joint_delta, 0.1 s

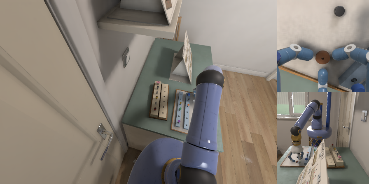R joints -1 64 -25 71 29 51 -119, 622 -126 12, 0 0 -100, 0 100 0, 36, tips 0 -26 133, 22 13 133, -23 13 132. Torso joints 586. Base. Camera 11 172 782, 57 17 -80, 28 -96 0

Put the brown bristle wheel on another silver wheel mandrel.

R501501501502501496499499t500500500i500500500m500500500 B500500500
